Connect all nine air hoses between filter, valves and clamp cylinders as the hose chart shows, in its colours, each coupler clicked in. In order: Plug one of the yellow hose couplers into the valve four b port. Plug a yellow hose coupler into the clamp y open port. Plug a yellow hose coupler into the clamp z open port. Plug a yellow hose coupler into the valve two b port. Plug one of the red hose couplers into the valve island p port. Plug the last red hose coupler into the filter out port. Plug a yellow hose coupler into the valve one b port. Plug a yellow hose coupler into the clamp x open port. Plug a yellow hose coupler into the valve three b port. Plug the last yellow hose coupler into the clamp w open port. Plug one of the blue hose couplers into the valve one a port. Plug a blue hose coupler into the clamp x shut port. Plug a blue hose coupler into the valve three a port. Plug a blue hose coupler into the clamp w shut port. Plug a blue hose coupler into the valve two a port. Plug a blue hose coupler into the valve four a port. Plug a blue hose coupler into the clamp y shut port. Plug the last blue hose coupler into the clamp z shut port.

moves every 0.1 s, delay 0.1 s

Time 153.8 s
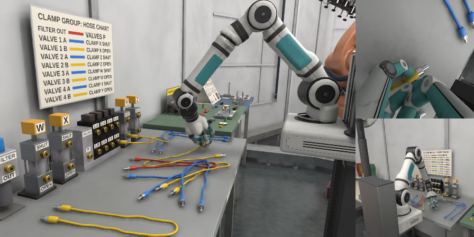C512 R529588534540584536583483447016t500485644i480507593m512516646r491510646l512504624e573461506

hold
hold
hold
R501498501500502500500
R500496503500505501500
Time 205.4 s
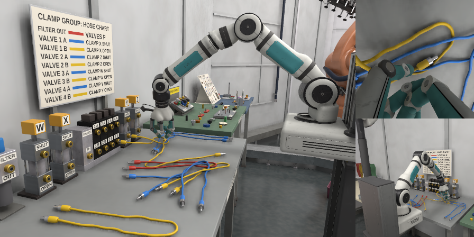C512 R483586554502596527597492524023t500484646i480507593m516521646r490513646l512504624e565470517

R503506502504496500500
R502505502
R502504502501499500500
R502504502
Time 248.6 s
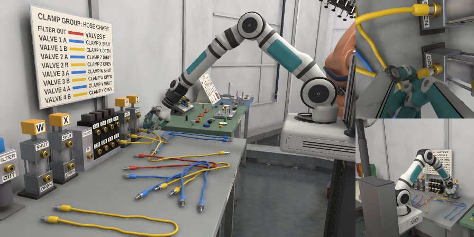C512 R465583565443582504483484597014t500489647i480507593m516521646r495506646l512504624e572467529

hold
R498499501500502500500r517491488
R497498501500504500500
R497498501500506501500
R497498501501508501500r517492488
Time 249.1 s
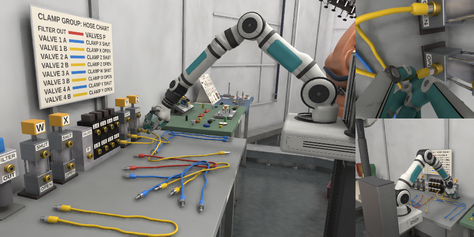C512 R464583565444583505486484598013t500489647i480507593m516521646r495506646l512504624e572467529

R496498501501507501500
R496498502500505501500r517492488
R495498502500503501500
R494498502
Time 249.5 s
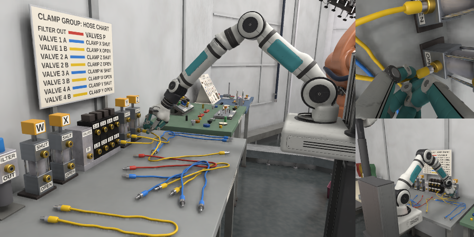C512 R464583566445583511496484599013t500490647i480507593m516521646r496506646l512504624e571467527

R494498502
R493497503t500506497
R492498503
R492498503
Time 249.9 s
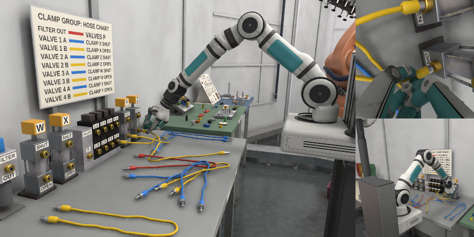C512 R464583566445583511496484599013t500490647i480507593m516521646r496506646l512504624e571467527

R492497503r518492488
R493498502
hold
hold
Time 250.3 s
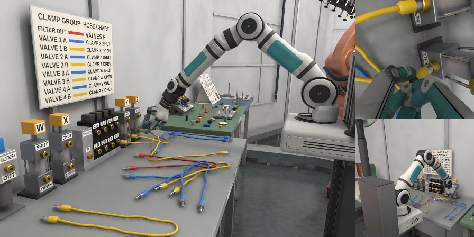C512 R463583566445583511496484599013t500490647i480507593m516521646r496506646l512504624e570468528

Rr517492488
hold
R495497502
R496497501
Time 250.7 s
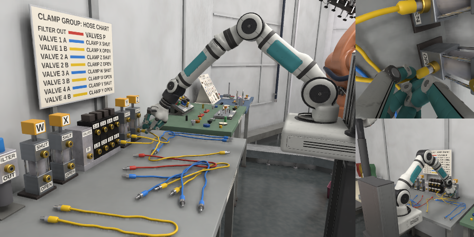C512 R463583566445583511496484599013t500490647i480507593m516521646r496506645l512504624e570468528

R498498501r517492489
R499498500r516492489
R500498500
R501498500r515490489
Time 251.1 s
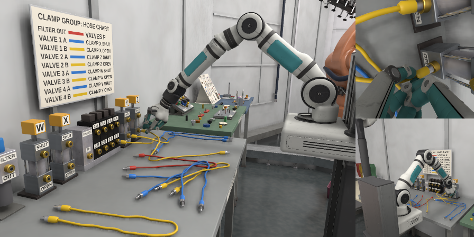C512 R463583566445582512497484599013t500490647i480507593m516521646r496507645l512504624e571467527

R503498499r514490489
R504498499r513489489
R504499499r510490491
Rr504494496
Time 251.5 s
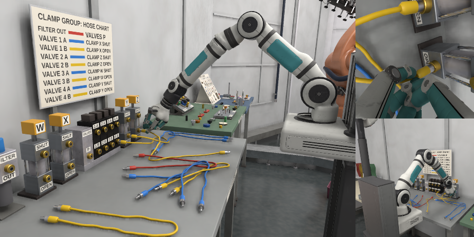C512 R464583566444582512497483599013t500490647i480507593m516521646r497507645l512504624e571467527

Rr502496498
hold
Rr501496498
hold
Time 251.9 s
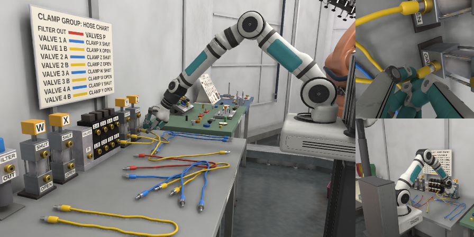C512 R464583566444582512497483599014t500490647i480507593m516521646r496507646l512504624e571467527

hold
R503499500
hold
hold
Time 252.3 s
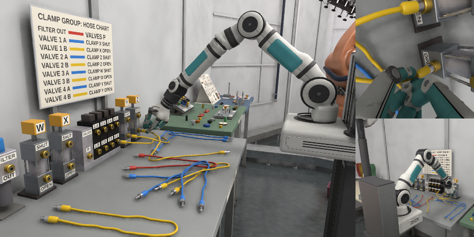C512 R464583566444582512497483599014t500490647i480507593m516521646r496508646l512504624e572466527

hold
hold
hold
hold
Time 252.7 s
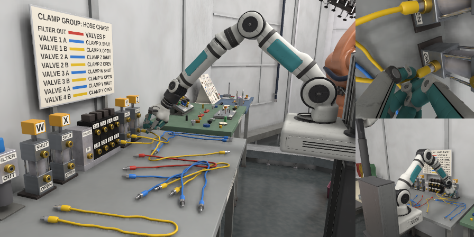C512 R464583566444582512497483599014t500490647i480507593m516521646r496508646l512504624e572466527

hold
Rt500493500r494506501
hold
Rt500495499
Rt500501497
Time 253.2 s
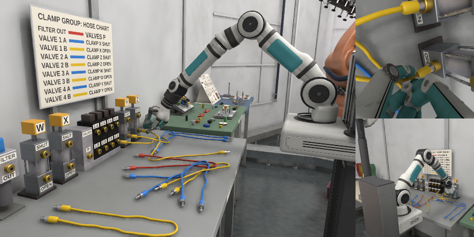C512 R464583566444582512496483599021t500485647i480507593m516521646r492512646l512504624e572466527

hold
Rt500502499
hold
Rt500499501
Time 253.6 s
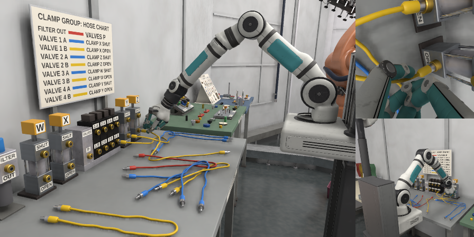C512 R464583566444582512496484599023t500484647i480507593m516521646r490513647l512504624e572466527

Rt500498502
Rt500497502
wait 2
R501497500
R502496500
R503493500
R504491500
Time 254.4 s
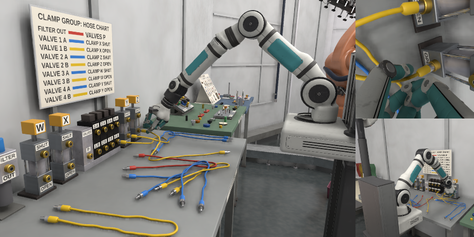C512 R464582565444582512497484599023t500484647i480507593m516521646r490513647l512504624e572466527

R506488499
R509487497
R512485496
R515486494501499500500
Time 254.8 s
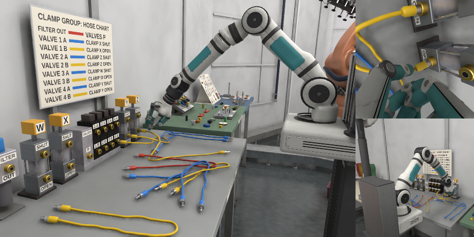C512 R468576564444582512497484599023t500484647i480507593m516521646r490513647l512504624e576461525

R516488493502496499500
R516492491502494497500
R513497489503491496500
R510501488504487495500
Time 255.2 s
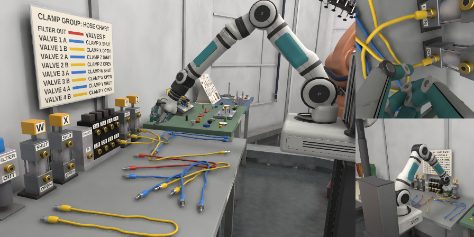C512 R474573560446584510487480597023t500484647i480507593m516521646r490513647l512504624e581457523

R508503488505485495500
R507503487505484495500
R508502487506484495500
R508501487505484495500
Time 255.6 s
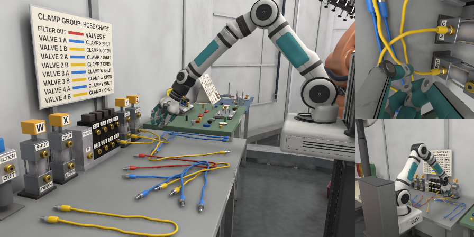C512 R476575554450587505466475591023t500484647i480507593m516521646r490513647l512504624e582457522

R508500487505484495500
R509500488505484495500
R509500488505484495500
R509499488504484496500
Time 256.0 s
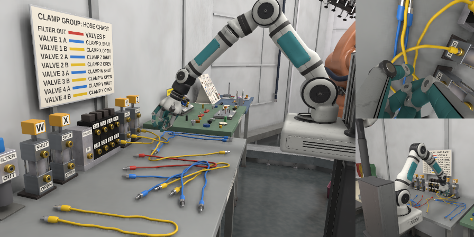C512 R480575548457590500440471575023t500484647i480507593m516521646r490513647l512504624e582455520

R510498489504483496500
R510498489504483495500
R510499489504483495500
R510499489504484496500
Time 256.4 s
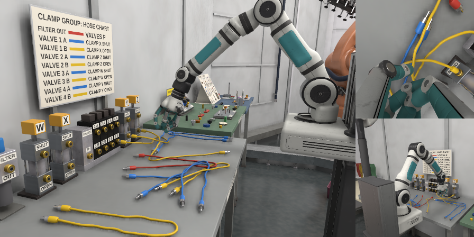C512 R484575543464593496421472555023t500484647i480507593m516521646r490513647l512504624e583454518

R511499489504484496500
R511499490504483496500
R511499490503483496500
R511499490503483496500
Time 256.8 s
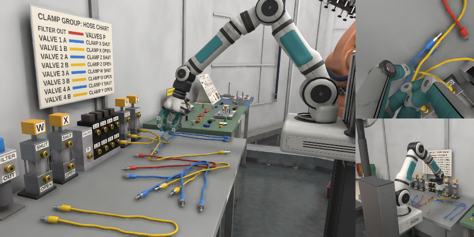C512 R489575538471595493408475531023t500484647i480507593m516521646r490513647l512504624e584454517

R511499490503483496500
R511499491503483496500
R512499492503483496500
R512499492502484496500
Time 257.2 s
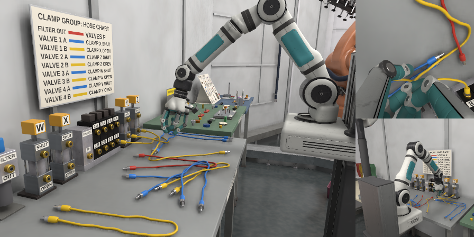C512 R493575534478597492403479508023t500484647i480507593m516521646r490513647l512504624e585453516

R513499492502484496500
R513499493502483496500
R512498493502483496500
R512498493502483496500
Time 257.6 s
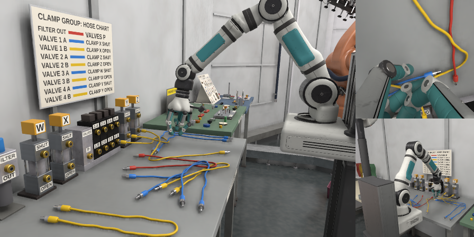C512 R499575530487599490403486479023t500484647i480507593m516521646r490513647l512504624e586452514

R513499493501483496500
R513499494501483496500
R513499494501483496500
R513499494501483496500
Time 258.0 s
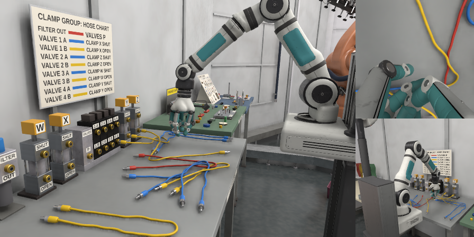C512 R504575526496599490411492454023t500484647i480507593m516521646r490513647l512504624e586452513

R513499494500483496500
R513499495500483496500
R513499496500483496500
R514499495500483496500
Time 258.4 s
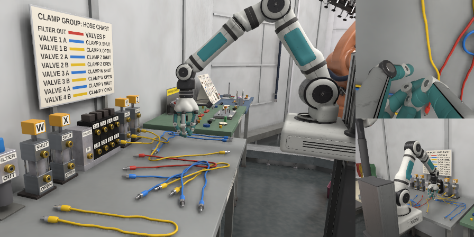C512 R510575524505599490426497433023t500484647i480507593m516521646r490513647l512504624e586451512

R514499495500483496500
R513499496500483495500
R513499497499483495500
R513500497499483496500
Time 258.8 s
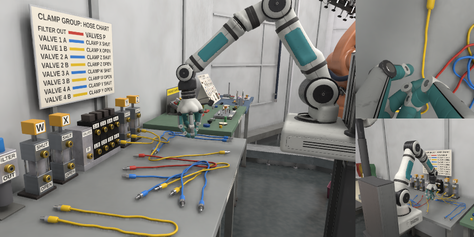C512 R515575522514599492446501416023t500484647i480507593m516521646r490513647l512504624e586451511

R514500498499483496500
R514499498499483495500
R513499498498483495500
R513499498498483495500
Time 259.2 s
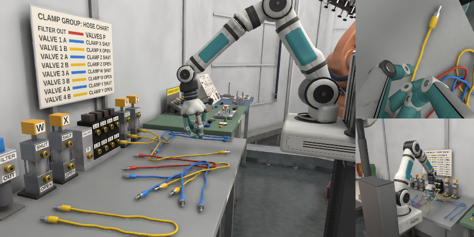C512 R521575521522597495470502404023t500484647i480507593m516521646r490513647l512504624e586451510

R514499498498483495500
R513500498498484495500
R513500499498484495500
R513500499497484494500
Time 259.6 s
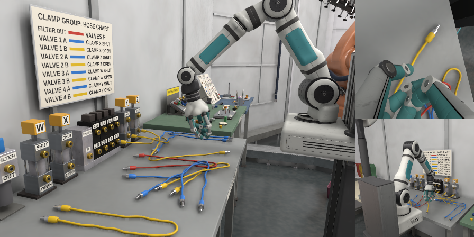C512 R527575520530595499496500400023t500484647i480507593m516521646r490513647l512504624e586451509

R513500499497484494500
R512501500497484495500
R512503500497484494500
R512505501497484494500
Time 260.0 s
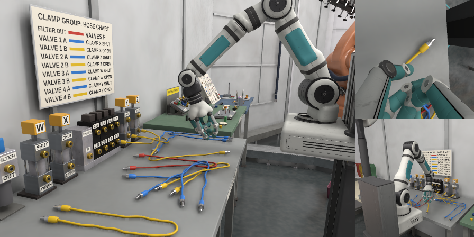C512 R532576520539592503520495402023t500484647i480507593m516521646r490513647l512504624e585452508

R512507501496484494500
R512508501496486495500
R511510501497489496500
R509511501498492497500
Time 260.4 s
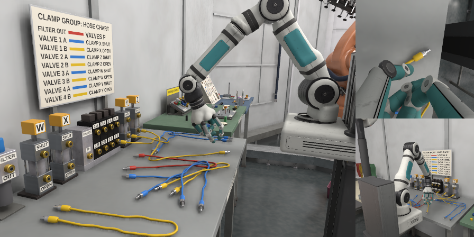C512 R537580520545589507540487409023t500484647i480507593m516521646r490513647l512504624e582454507

R507513501499495498500
R506515501
R506514501
R505510502
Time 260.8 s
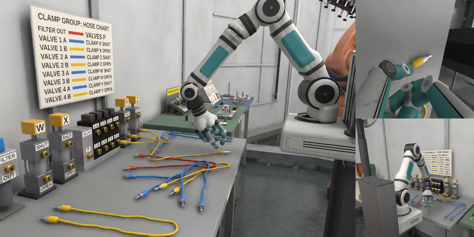C512 R539587520546588508543485411023t500484647i480507593m516521646r490513647l512504624e579456508

R504506501
R502504501
hold
hold
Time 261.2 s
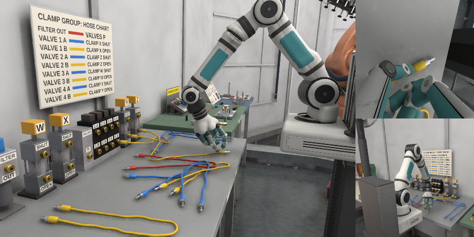C512 R540589521546588508543485411023t500484647i480507593m516521646r490513647l512504624e578457508

R501499500
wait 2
R502501500
R503502500
R503504500500500499500
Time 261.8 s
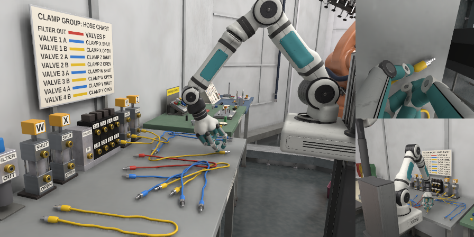C512 R540589520546588508543485411023t500484647i480507593m516521646r490513647l512504624e578457508

R504505500
R503505500
R503504500
R502504500
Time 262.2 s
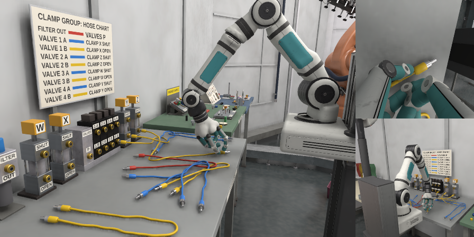C512 R541592520547588508543485411023t500484647i480507593m516521646r490513647l512504624e576458508

R502504501
R501503501
hold
R502501500r500499500
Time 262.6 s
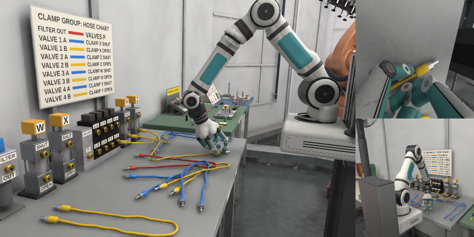C512 R541593520547588508543485411023t500485646i480507593m516521646r491514647l512504624e575459508

Rt500500499
Rr499498500
Rt500501499r498499500
Rr496500500
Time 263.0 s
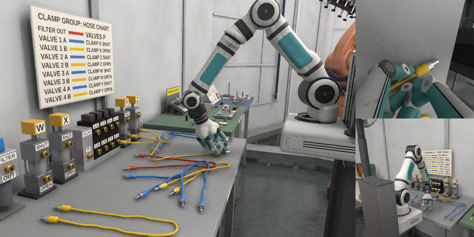C512 R541593520547588508543485411021t500485645i480507593m516521646r492512646l512504624e575459508

Rt500501500r495501501
R501500501t500501500r494502501
Rr493502502
R501500502t500501500r493503503
Rt500500501r493502504
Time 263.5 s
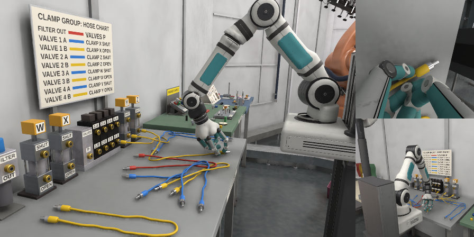C512 R541593520547588508543485411021t500486645i480507593m516521646r491513646l512504624e575459508

Rt500498501r494500503
R501501501r495499503
Rt500498501
hold
Rt500510499r503492499
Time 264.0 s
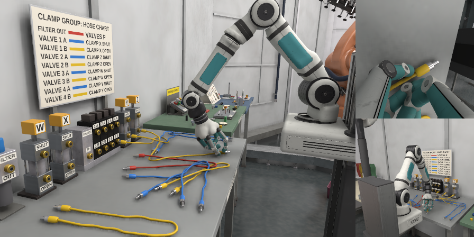C512 R541593520547588508543485411022t500485646i480507593m516521646r491513647l512504624e575459508

Rt500510500
Rt500509501r502491499
Rt500511498r502491498
Rt500514494r503488495
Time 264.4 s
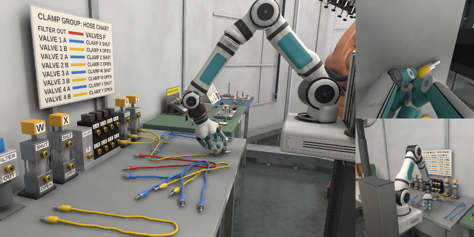C512 R541593521547588508543485411013t500493648i480507593m516521646r495510648l512504624e575459508

Rt500515490
Rt500502497r503487494
Rt500491502
Rt500485504
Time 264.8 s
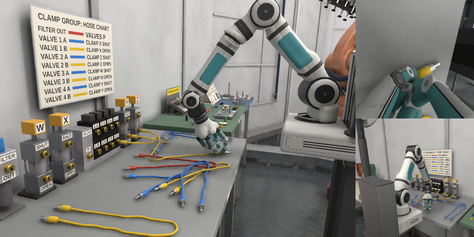C512 R541593521547588508543485411013t500492648i480507593m516521646r495508648l512504624e575459508

Rt500501498
Rt500501498
Rt500503497
Rt500504497
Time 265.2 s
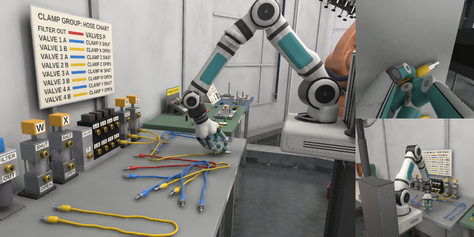C512 R541593521547588508543485411014t500488648i480507593m516521646r495505647l512504624e575459508

Rt500508495
R501500501t500512493
R501499501t500515491
R501497501t500518489
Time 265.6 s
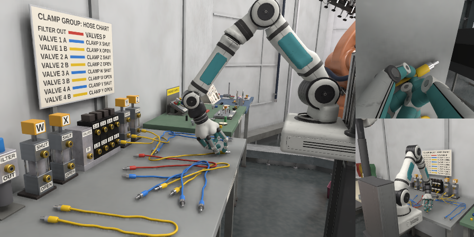C512 R541593521547588508543485411014t500489647i480507593m516521646r495505647l512504624e575459508

R501494501t500521488
R502492500t500515491
R502491500t500510494
R501492500t500506496
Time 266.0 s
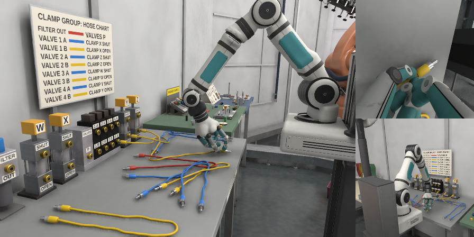C512 R541590521547588508543485411013t500490648i480507593m516521646r495506648l512504624e577457508

R501493500t500505497
hold
hold
R501499501
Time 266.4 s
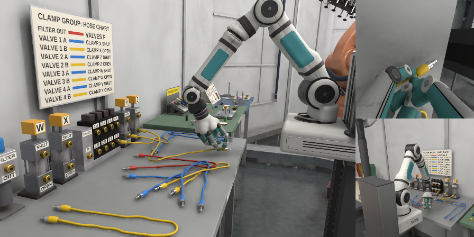C512 R541589521547588508543485411014t500489648i480507593m516521646r495506647l512504624e578456508

hold
hold
hold
R501498499500502500500
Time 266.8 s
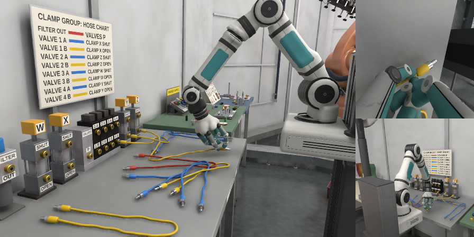C512 R541588521547588508543485411014t500489648i480507593m516521646r495505647l512504624e578456508

R502495497500504500500
R502491495500507500500
R503488493500509501500
R503486491500512501500
